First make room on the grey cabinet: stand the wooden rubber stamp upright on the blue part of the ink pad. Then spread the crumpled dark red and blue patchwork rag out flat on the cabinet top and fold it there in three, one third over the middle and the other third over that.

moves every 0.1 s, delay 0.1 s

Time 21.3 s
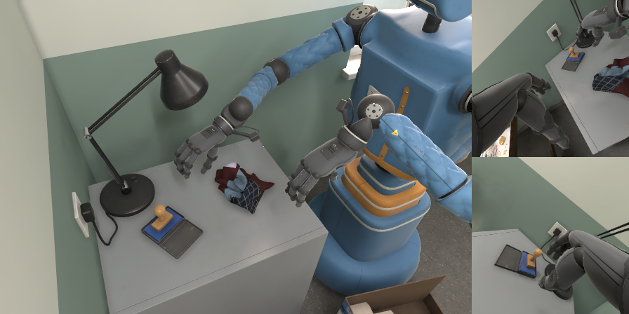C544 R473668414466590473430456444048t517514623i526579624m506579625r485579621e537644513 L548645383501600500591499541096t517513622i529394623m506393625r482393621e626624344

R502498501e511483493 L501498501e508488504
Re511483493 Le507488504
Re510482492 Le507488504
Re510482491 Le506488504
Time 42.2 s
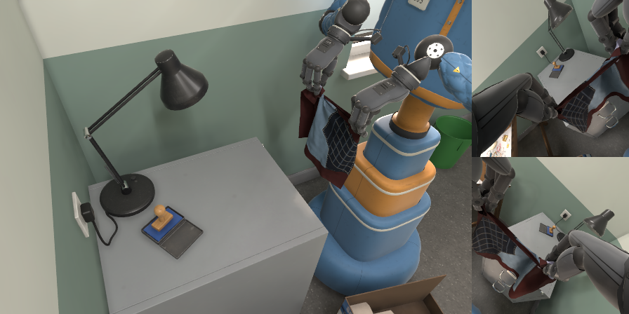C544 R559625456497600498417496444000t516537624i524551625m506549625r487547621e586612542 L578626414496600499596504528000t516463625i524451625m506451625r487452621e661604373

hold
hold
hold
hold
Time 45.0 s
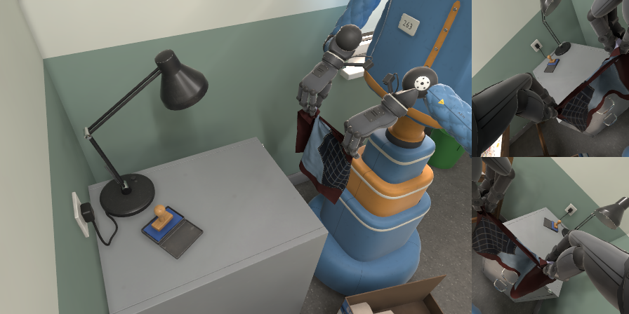C544 R559644456497600498417497444000t516537624i524551625m506549625r487547621e593633540 L578644414497600500596503528000t515463625i524451625m506451625r487452621e664626380

R500518501e502522497 L500518500e499523504
R500519501e503522497 L500519500e500523504
R499520501e503522497 L500519500e500524504
R499519502e503522497 L500519500e500524504
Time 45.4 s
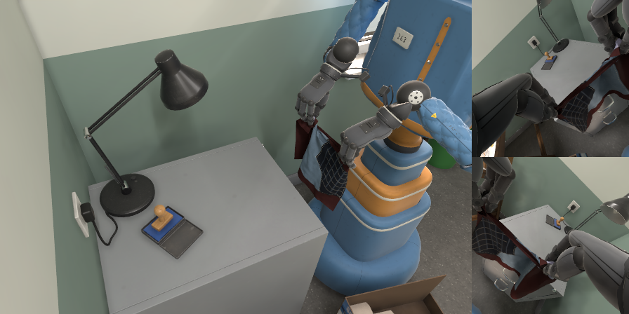C544 R559653456497600498417497444000t516537624i524551625m506549625r487547621e595643539 L578653414497600500596503528000t515463625i524451625m506451625r487452621e664637382

R499518502e502522497 L500518499e500524504
R499518501e502522496 L500518499e500524505
R499519501e504522496 L501519500e500524506
R500518501e504522496 L501518500e500524506
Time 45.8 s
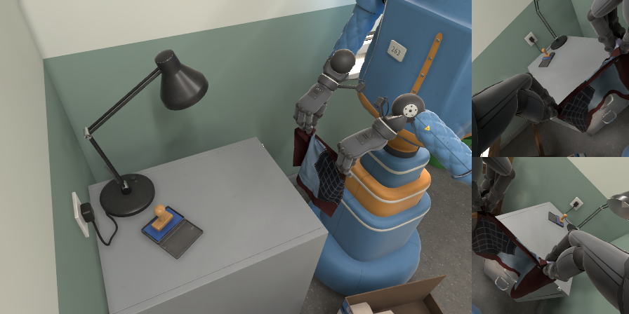C544 R559663456497600498417497444000t516537624i524551625m506549625r487547621e596653537 L578663414497600500596503528000t515463625i524451625m506451625r487452621e664647384

R500517501e504522495 L500516500e499524507
R499514501e504522493 L500513500e498524507
R499509501e504518492 L500508500499500501500e497520508
Re504510494 Le499512508
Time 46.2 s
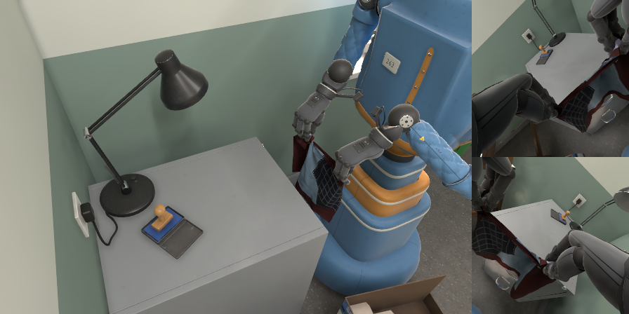C544 R559670456497600498417497444000t516537624i524551625m506549625r487547621e599663535 L578670414497600500596503528000t515463625i524451625m506451625r487452621e664658387

hold
hold
hold
hold
hold
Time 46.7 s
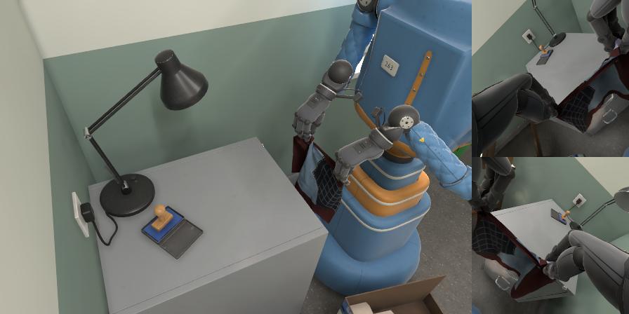C544 R559670456497600498417496444000t516537624i524551625m506549625r487547621e600665534 L578670414496600499596504528000t515463625i524451625m506451625r487452621e664661389

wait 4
R491514497499500502500e490498511 L491514495499500501500
R482529493498501503500e487497516 L481529491499500503500
R477534492498502503500e492497511 L477533490499500504500
R476531491498502504500 L477530490498500504500
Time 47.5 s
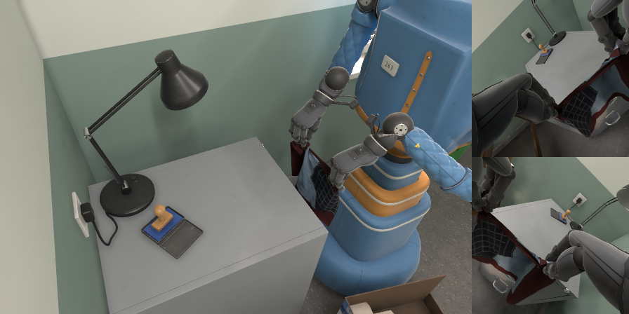C544 R557675455495600497417495444000t516537624i524551625m506549625r487547621e598665537 L576675413495600499596505528000t515463625i524451625m506451625r487452621e666661389

R474523490498501504500 L476524489498500504500
R471516489498500504500 L472516487499500504500
R469510488498500503500e481495494 L469509486499500504500
R467506488498500503500e471492496 L468505486499500504500
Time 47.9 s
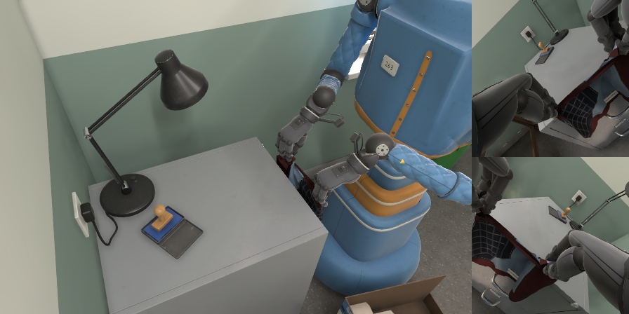C544 R544688449490599494416488447000t516537624i524551625m506549625r487547621e595664536 L563688407489599497595511528000t515463625i524451625m506451625r487452621e663661389

R466503488498500504500e472491494 L468503485498499504500
R468502488497499504500 L469501486498499505500
R469500488497499504500 L470499486499500505500
R470499488498500504500e479491490 L471499486499500505500
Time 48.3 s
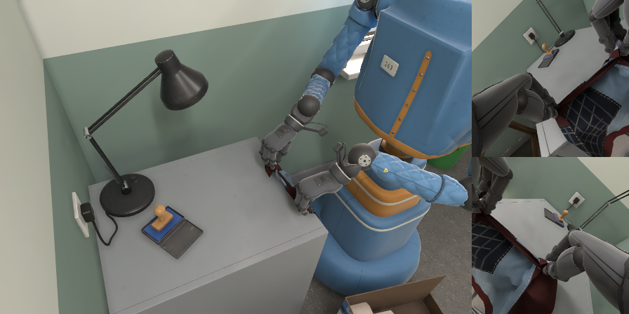C544 R530690443485599491417483447000t516537624i524551625m506549625r487547621e585661533 L549690401484599495594517528000t515463625i524451625m506451625r487452621e655660389

R470498488498500504500e474488493 L471499487499500505500
R469498490497500504500e479489492 L471498487498500504500
R470498490497500504500e485491488 L471498487498500504500
R471498489498500504500e487491486 L472498487499500505500
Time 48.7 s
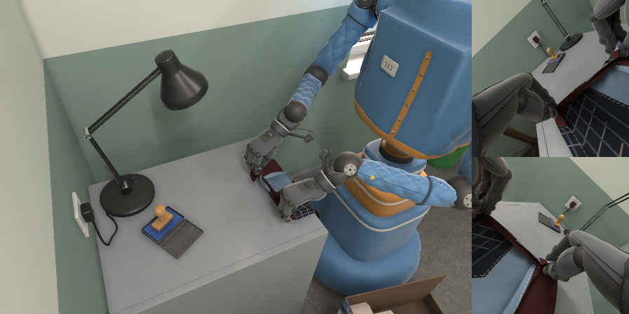C544 R517690437480597488418477448000t516537624i524551625m506549625r487547621e576657529 L536690395478597493593523528000t515463625i524451625m506451625r487452621e646658388

R470498489498500504500 L472498487499500505500
R472498490498500504500 L473498488498500504500
R482498495498500503500 L483498493499500503500
R493498500
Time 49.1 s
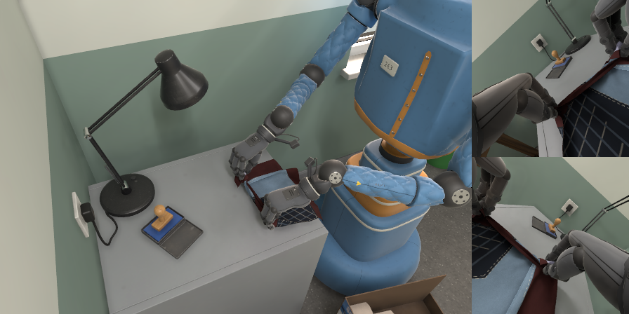C544 R506690432476596485419471449000t516537624i524551625m506549625r487547621e571653522 L525690390473596492592529527000t515463625i524451625m506451625r487452621e637655389

hold
hold
hold
hold
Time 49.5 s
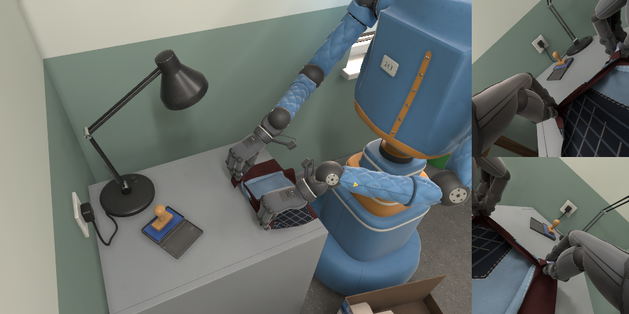C544 R504689431474595484420469449000t516537624i524551625m506549625r487547621e571653522 L522690389471595491591530527000t515463625i524451625m506451625r487452621e636655389

hold
hold
hold
hold
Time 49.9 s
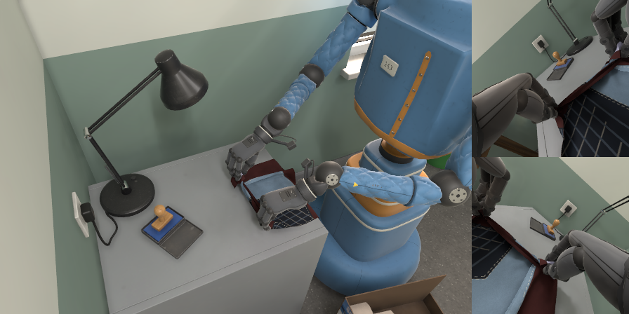C544 R504690431474595484420469449000t516537624i524551625m506549625r487547621e571653522 L522690389471595491591530527000t515463625i524451625m506451625r487452621e637655389

hold
hold
hold
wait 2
R489501497500500501500 L491500495499500501500
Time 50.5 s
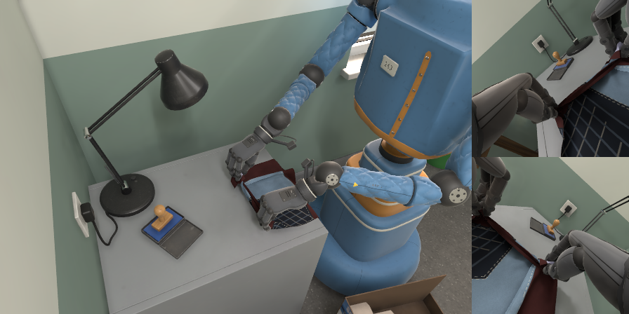C544 R504690431474595484420469449000t516537624i524551625m506549625r487547621e571653522 L522690389471595491591530527000t515463625i524451625m506451625r487452621e637655389

R481503493499500502500 L482502491499500502500
R481505494500500500500 L481503491499500502500
R487506498501500498500 L486504494
R497507502503500495500 L494504497
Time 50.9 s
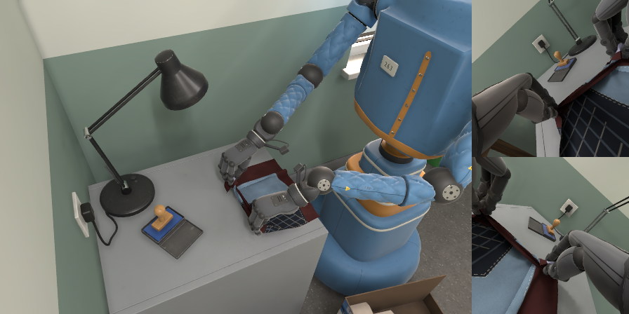C544 R497692428474595484420469449000t516537624i524551625m506549625r487547621e569650517 L516692386469595491591533527000t515463625i524451625m506451625r487452621e632653390

R504509505505500492500 L500504500500500499500
R507511506506500491500 L502506501
R506511506506500491500t506539480i498476488m500487493 L502505500500500499500
Rt504527488i499487494m500497496r499508501 L502503500500500499500
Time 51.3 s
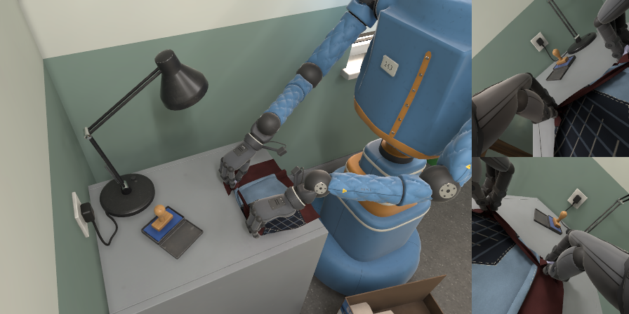C544 R500697429485598490417482447000t516537624i524551625m506549625r487547621e567648515 L515694386470595491591531527000t515463625i524451625m506451625r487452621e630652390

R499501502t502500498i501508500m500516501r498517502
R497500502501500499500t501480500i502524500m500524500r498527501
R496499501t501475500i502524499m500521500r498520500
R497498499t500476501i502520499m500514499r499510498
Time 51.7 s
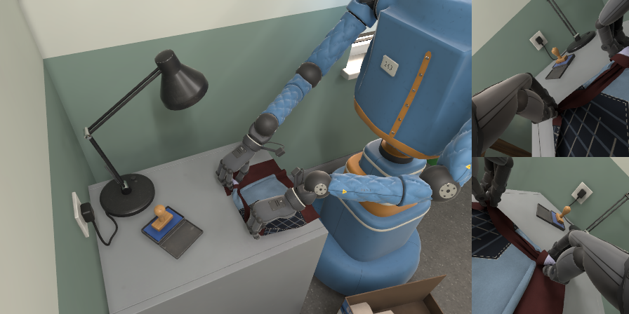C544 R500698430488599493416486447007t517536623i525559625m506562626r486563623e566647513 L516695386471595491591531527000t515463625i524451625m506451625r487452621e630652390

R499500499t500484499i501508499m500508499r499506499
R499501499t500489499
R498501500t500491499
R498501500t500494500r500502500
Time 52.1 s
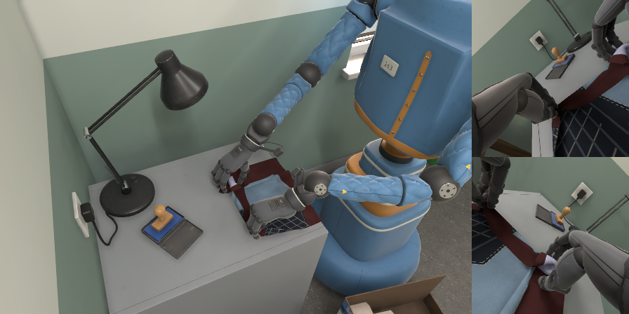C544 R498698429489599493416487447048t517513623i526578624m506577625r485577621e565646512 L515695385471595491591531527000t515463625i524451625m506451625r487452621e630652390

R498501500t500497500
R498501500t499499501
R498501500t500501501
R498502500t500503501
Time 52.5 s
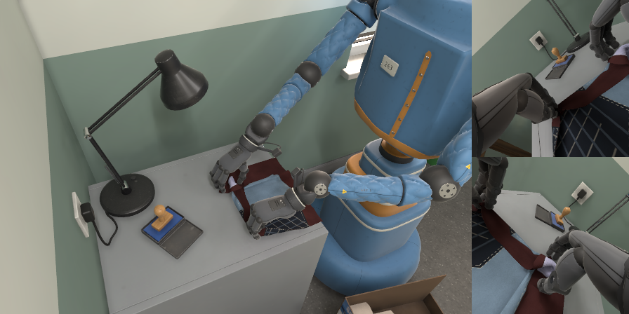C544 R497698428489599493416487447053t517509623i526578624m506578625r485578621e565645511 L515695386471595491591531527000t515463625i524451625m506451625r487452621e630652391

R498500501500500501500t500505501
R499488505499501503500t500506501
R499474509498502504500t500506500
R500466510497503504500e497502516
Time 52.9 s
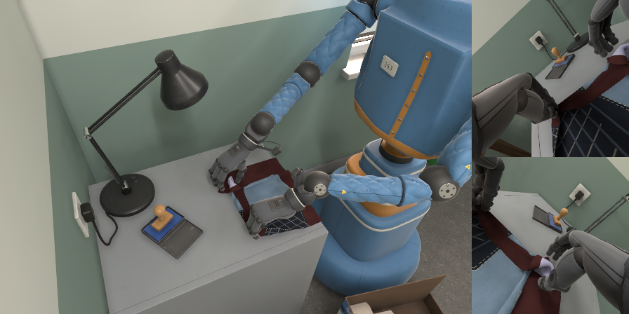C544 R496694429487599493416485448048t517513624i526578624m506578625r485578621e565645511 L515695386471595491591531527000t515463625i524451625m506451625r487452621e630652391

R501468509497503504500e496500513
R501481506
R500493502500501501500
hold
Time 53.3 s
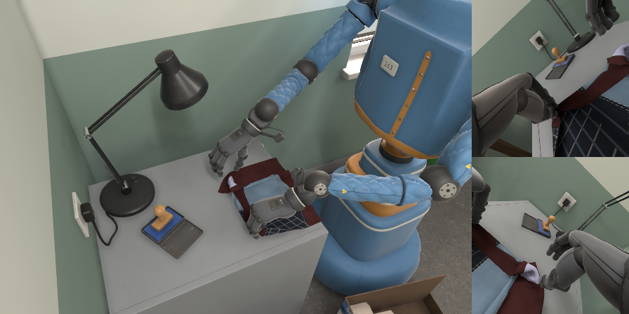C544 R496684432482598490415480451045t517516623i526578624m506578625r485578621e564646518 L515695386471595491591531527000t515463625i524451625m506451625r487452621e630652390

hold
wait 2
L501498501
L501497501
hold
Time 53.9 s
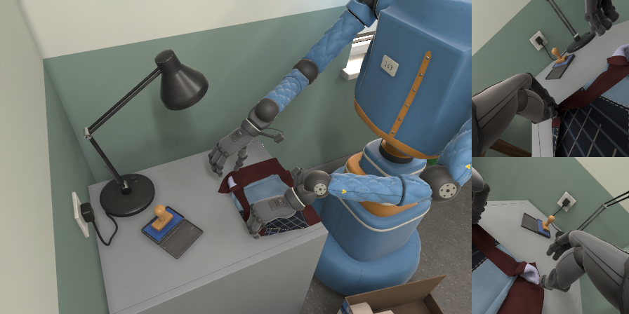C544 R496684432482598490415479452045t517516623i526578624m506578625r485578621e564646517 L515695386471595491591531527000t515463625i524451625m506451625r487452621e630652391

hold
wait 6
R501499501500500499500
R501504499503502494500
R501509498506504488500
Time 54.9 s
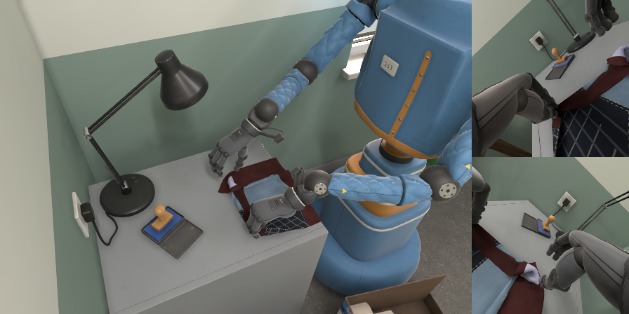C544 R496684432482598490415480452045t517516623i526578624m506578625r485578621e564646517 L515695386471595491591531527000t515463625i524451625m506451625r487452621e630652391

R501511497507504486500
R501512498507504487500
R502512498506503488500
R502513499505503490500
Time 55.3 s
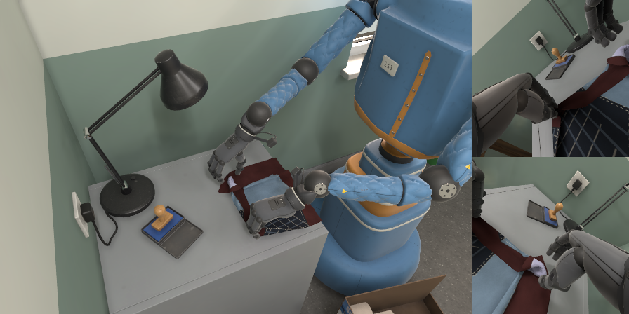C544 R496689431499600500411499455045t517516623i526578624m506578625r485578621e561640508 L515695386471595491591531527000t515463625i524451625m506451625r487452621e630652391

R502514501503502494500
R503514501
R502512501
R501509502500501501500
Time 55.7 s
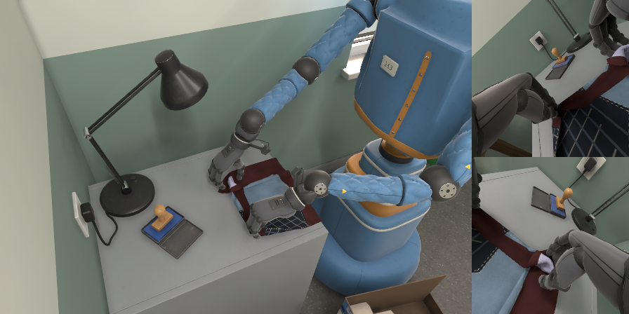C544 R497696431512599506410513459045t517516623i526578624m506578625r485578621e561636501 L515695386471595491591531527000t515463625i524451625m506451625r487452621e630652391

R497505506500505500500 L499499499
R493504510500509500500i500501501e495494498 L497500497500499500500
R490504512500511500500i500502501e492491499 L495501497
R489504514501512499500i500503501e494491496 L495500497500498500500
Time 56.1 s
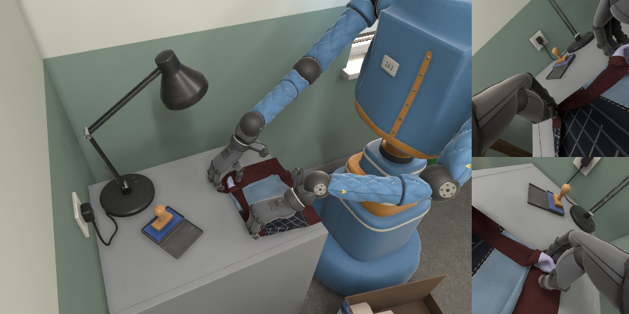C544 R496698432511599504407512465043t517516623i526575624m506577624r485578621e560636501 L515695385471595491591531528000t515463625i524451625m506451625r487452621e629651391

R489504514501512499500i500504501e496492493 L496500497
R490504513501512499500i500505501m500502501e495490493 L496500497500499500500
R490504514501512499500i501506501e494488493 L496500498500499500500
R490504515501512499500e494486492 L496500498500498500500
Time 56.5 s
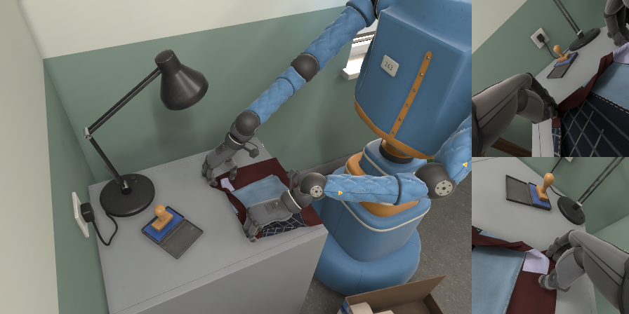C544 R490698435511599502402511481043t517516623i526574624m506577624r485578621e558632500 L513696383471595490591530529000t515463625i524451625m506451625r487452621e627650391

R491504514501512499500i501506501e495485490 L495500497
R492504514501512499500i501506501m500502501e496485488 L496500497500499501500
R496504511i501506501e498490490 L498500499
R500504508501503499500i501506500e500495494 L500499500
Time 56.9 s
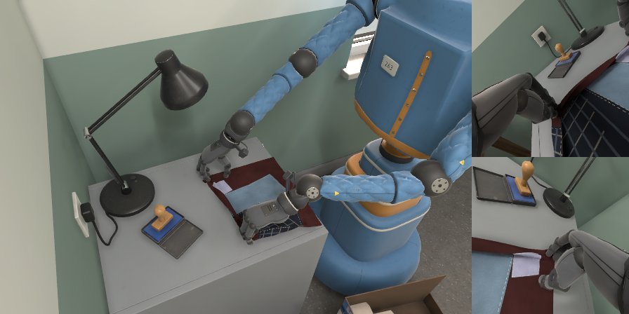C544 R485698439511599500401511498044t517516623i526576625m506577624r485578621e555627497 L510697382471595490590531531000t515463625i524451625m506451625r487452621e624649392

Re501498495
Ri501506500
hold
hold
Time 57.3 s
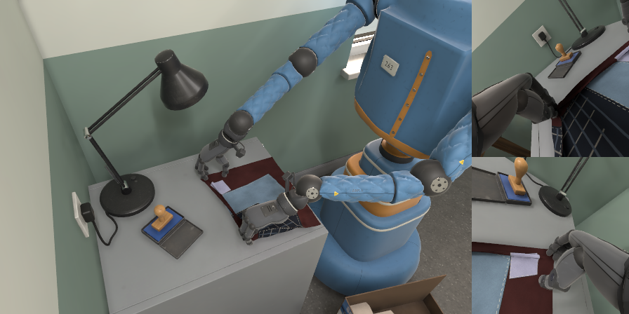C544 R484698440511599500401511500045t517516623i526578624m506577625r485578621e555626497 L510697382471595490590531531000t515463625i524451625m506451625r487452621e624649393

hold
Rm500503501 L496500496500495498500
Ri500504501 L492500493501491496500t507458478
L493499495501493497500t505469485i499514493m500506495r500495500
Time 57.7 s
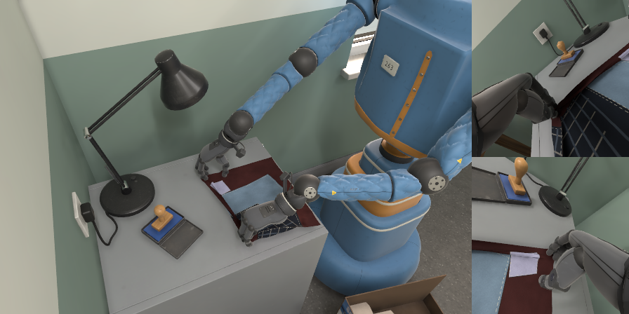C544 R484698440511599500401511500045t517516623i526579624m506577625r485578621e555626497 L509697380473596489589529536000t515463625i524451625m506451625r487452621e622648394

L497498498t503492496i500496499m500491500r499485501
L499498499t502509499i501485500m500484499r499484500
Ri500503500 L498498499t502512500i502483500m500483500r499489500
Lt501516501i502484500r499492499
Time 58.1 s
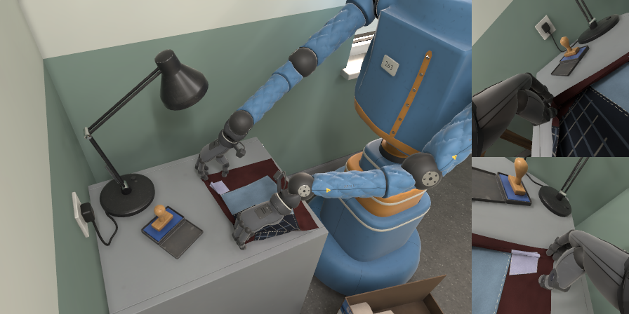C544 R484698440510599500401510500045t517516623i526578625m506578625r485578621e555626497 L507697379475596488588527540007t517464623i524442624m506440624r486438622e618646395

Rm500502500 L498498500t500507500i501493500m500496500
L498498500i500499500
L499499500t499500500i500502500r500499500
L499498500
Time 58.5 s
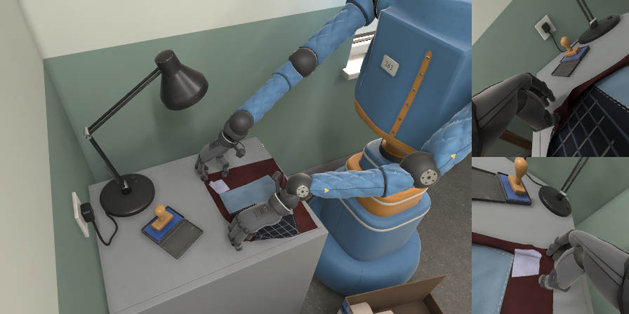C544 R484698440510599500401510500045t517516623i526578625m506578624r485578621e555626497 L506697379475596489588527540026t517474623i525432625m506433625r486433621e617645396

L498498498
L494498493499499501500
Ri500502501 L491498488499497502500
L490499486499496503500
